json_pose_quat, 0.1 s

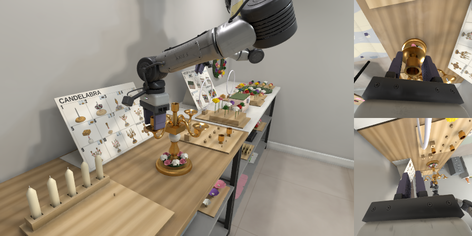R 222 -255 301, 28 49 -82, -86 50 0, 15. L 413 427 220, -1 -2 -100, 64 -77 1, 46. Base. Camera 333 1071 473, 1 -94 -34, -100 -2 2
{"right": {"position": [0.222, -0.255, 0.301], "rotation": [0.258, -0.476, 0.827, 0.150], "gripper": 0.015}, "left": {"position": [0.413, 0.427, 0.220], "rotation": [0.006, 0.941, 0.339, -0.008], "gripper": 0.046}, "base": [0.000, 0.000, 0.000]}

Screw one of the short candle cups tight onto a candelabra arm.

{"right": {"position": [0.222, -0.255, 0.300]}, "left": {"position": [0.414, 0.427, 0.220], "rotation": [0.002, 0.884, 0.468, -0.011]}}
